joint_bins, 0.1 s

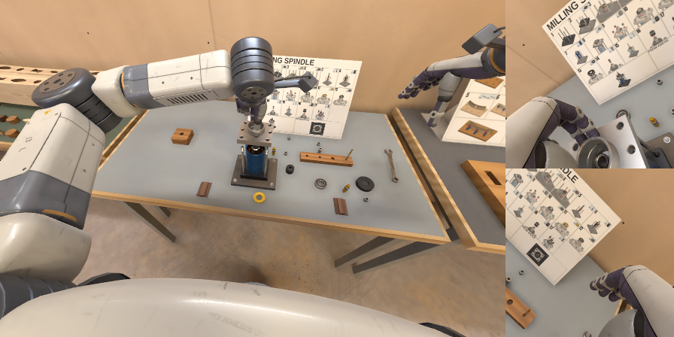R joints 66 57 -31 101 68 -95 19, 570 -346 293, 0 0 -100, 99 17 0, 96, tips 15 -12 123, 21 106 124, 4 106 125, -13 107 122, -28 104 102. L joints 91 27 -79 112 57 -101 86, 533 54 224, 0 2 -100, -99 -14 -1, 42, tips 16 -16 125, 25 -73 125, 7 -73 126, -10 -43 56, -22 -42 51. Torso joints 610. Camera 124 10 554, 61 8 -79, 13 -99 0

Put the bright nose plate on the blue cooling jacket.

128 128 128 129 128 128 128 255 128 128 128 128 128 128 128 128 128 128 128 128 128 128 128 128 128 128 129 128 128 129 71 128 128 128 128 128 128 128 128 128 128 128 128 128 128 128 128
